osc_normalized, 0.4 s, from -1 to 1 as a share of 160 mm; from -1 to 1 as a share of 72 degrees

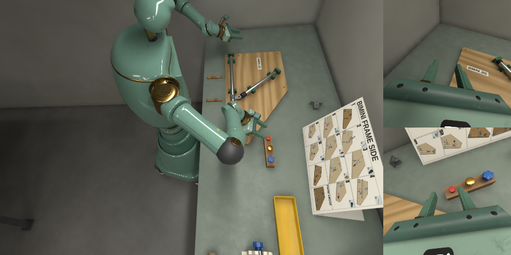R 451 -326 72, 68 -32 -66, -42 -91 0, 51. L 536 321 131, 89 5 -45, -1 -99 -13, 41. Base. Camera 133 -798 1026, -1 53 -85, 97 -20 -14

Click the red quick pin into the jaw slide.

[0.005, -0.061, -0.004, -0.006, -0.014, -0.005, 0.13, 0.000, 0.000, 0.000, 0.000, 0.000, 0.000, 0.26, 0.000, 0.000, 0.000]
